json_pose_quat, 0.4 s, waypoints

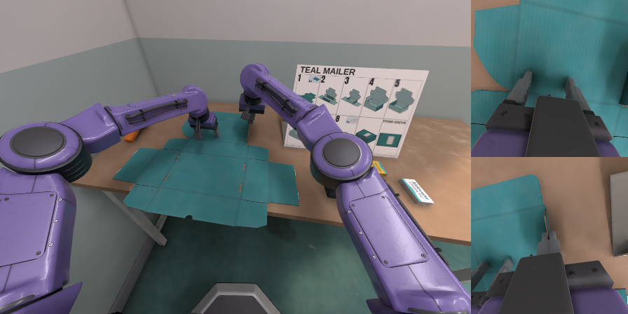R 721 -57 67, 38 -2 -93, -15 -99 -4, 3. L 686 124 19, 40 -7 -91, -17 -99 0, 69. Base. Head 1 45. Camera 129 1 425, 71 1 -70, 1 -100 0
{"right": {"position": [0.721, -0.057, 0.067], "rotation": [0.006, -0.978, 0.076, -0.193], "gripper": 0.003}, "left": {"position": [0.686, 0.124, 0.019], "rotation": [0.017, 0.975, -0.082, 0.208], "gripper": 0.069}, "base": [0.000, 0.000, 0.000], "head": [0.012, 0.781]}

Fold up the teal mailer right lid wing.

{"right": {"position": [0.723, -0.060, 0.064], "rotation": [-0.002, -0.978, 0.075, -0.193], "gripper": 0.018}, "left": {"position": [0.690, 0.124, 0.009], "rotation": [0.018, 0.975, -0.083, 0.204], "gripper": 0.070}, "head": [0.012, 0.780]}
